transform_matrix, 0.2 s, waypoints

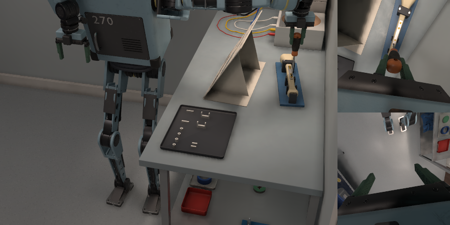R 278 -111 204, 0 0 -100, 0 100 0, 110. L -31 753 238, -1 0 -100, -24 97 1, 31. Base. Camera 1792 782 1060, -79 -26 -55, -29 96 -2
right matrix: -1.000 0.000 0.002 0.278 0.000 1.000 0.001 -0.111 -0.002 0.001 -1.000 0.204; gripper: 0.110
left matrix: -0.970 -0.241 -0.011 -0.031 -0.242 0.970 0.002 0.753 0.010 0.005 -1.000 0.238; gripper: 0.031
base: 0.000 0.000 0.000

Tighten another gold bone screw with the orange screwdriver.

right matrix: -1.000 0.000 0.001 0.278 0.000 1.000 0.001 -0.111 -0.001 0.001 -1.000 0.203
left matrix: -0.968 0.251 -0.002 -0.031 0.251 0.968 -0.002 0.753 0.002 -0.003 -1.000 0.236; gripper: 0.022
base: 0.000 0.000 -0.001
